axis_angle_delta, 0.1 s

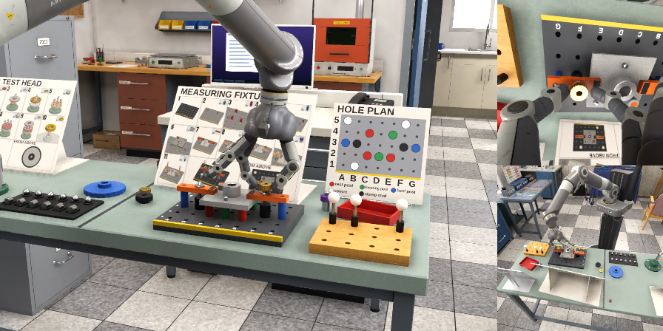R 722 -34 85, -5 7 -100, -55 83 8, 32, tips 0 -29 176, 30 119 162, 0 27 178, -30 125 157. Base. Camera -62 -912 440, 62 74 -26, 77 -64 1

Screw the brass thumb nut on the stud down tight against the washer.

position: 0.0 0.0 0.0; gripper: 2.6; thumb: 0.0 0.6 0.0; index: 0.0 0.6 -0.6; middle: 0.0 -0.4 0.1; ring: 0.0 0.0 0.0
base: 0.0 0.0 0.0
